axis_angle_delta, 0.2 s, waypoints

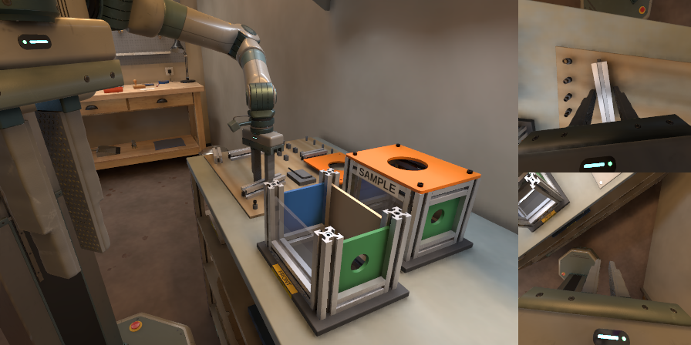R 466 -280 273, 0 0 -100, 0 -100 0, 20. L 421 335 27, 0 0 -100, -84 55 0, 43. Base. Camera 671 -416 422, -30 86 -41, 95 32 -3

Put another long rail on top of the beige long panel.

right position: 0.0 0.0 0.0
left position: 0.0 0.0 0.0; rotation: -0.12 0.99 0.03 0.1; gripper: 1.8
base: 0.0 0.0 0.0
